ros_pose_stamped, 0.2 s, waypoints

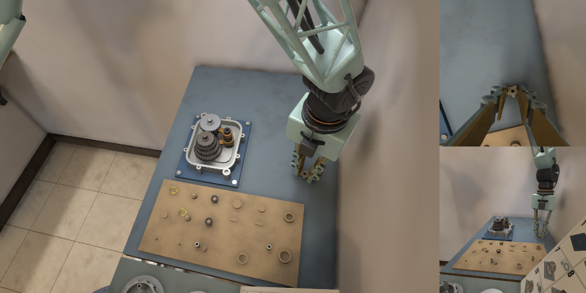R 595 -588 27, 0 0 -100, -39 -92 0, 25. Camera 213 -510 733, 50 20 -84, 23 -97 -10
pose: {position: {x: 0.5947, y: -0.5879, z: 0.0266}, orientation: {x: -0.980, y: 0.200, z: 0.001, w: 0.000}}
gripper: {position: 0.0253}

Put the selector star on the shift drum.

pose: {position: {x: 0.5953, y: -0.5870, z: 0.0336}, orientation: {x: -0.980, y: 0.200, z: 0.000, w: 0.000}}
gripper: {position: 0.0147}
